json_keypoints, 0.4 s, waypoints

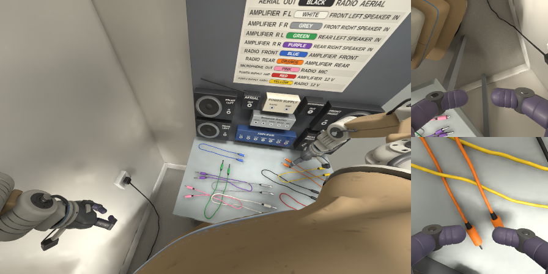R 206 -631 45, 10 1 -99, 2 100 1, 24, tips 0 -21 130, 0 20 130. L 317 216 175, 11 -17 -98, 84 54 0, 21, tips 0 19 130, 0 -19 131. Base. Head -26 50. Camera 85 -36 712, 57 -28 -77, -43 -90 0
{"right": {"points": [193.3, -632.0, 163.9, 205.3, -653.1, 44.3, 206.1, -608.8, 44.7], "thumb": [0.0, -21.1, 129.7], "index": [0.0, 19.9, 130.4]}, "left": {"points": [304.0, 236.6, 292.2, 334.7, 227.0, 174.8, 300.1, 205.0, 174.7], "thumb": [0.0, 19.1, 129.8], "index": [0.0, -18.6, 130.8]}, "base": [0.0, 0.0, 0.000], "head": [-0.450, 0.880]}

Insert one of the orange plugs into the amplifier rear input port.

{"right": {"points": [198.0, -636.4, 161.3, 210.2, -658.6, 41.9, 211.0, -614.3, 42.0], "thumb": [0.0, -21.2, 129.7], "index": [0.0, 20.0, 130.4]}, "left": {"points": [303.7, 237.0, 292.2, 334.4, 227.3, 174.8, 299.7, 205.2, 174.7], "thumb": [0.0, 19.1, 129.9], "index": [0.0, -18.9, 130.9]}, "base": [0.2, 0.1, 0.000], "head": [-0.449, 0.879]}
